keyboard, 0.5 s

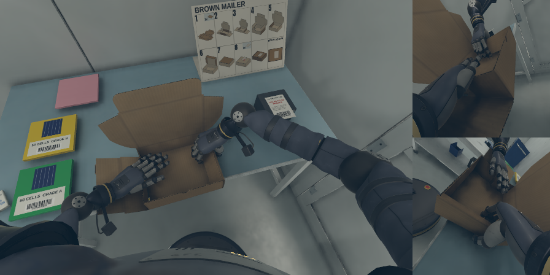R 9 657 319, 0 100 -1, -97 0 -26, 42, tips 15 18 124, 21 75 126, 3 76 125, -13 76 121, -28 77 109. L -186 672 229, 36 90 23, -62 42 -66, 29, tips 55 -104 74, 26 -143 97, 4 -153 102, -17 -145 98, -40 -124 84. Base. Head 7 58. Camera 1476, 0 85 53, 100 0 0

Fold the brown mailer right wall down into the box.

R> d2 w1 j3 x7 thumb 0 8 0 middle 1 2 0 little 0 -9 0 L> thumb 1 0 1 little 0 0 1
